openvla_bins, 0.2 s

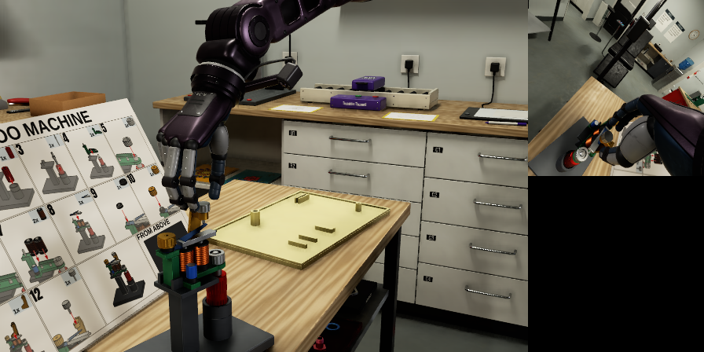R -71 22 671, 1 96 27, -55 24 -80, 32, tips 13 17 105, 20 61 105, 5 61 105, -8 35 52, -18 33 48. Base. Camera 402, 0 -96 -27

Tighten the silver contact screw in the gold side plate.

128 131 128 129 77 115 98 128 129 128 128 128 128 128 127 128 128 128 129 129 128 129 128 128 128
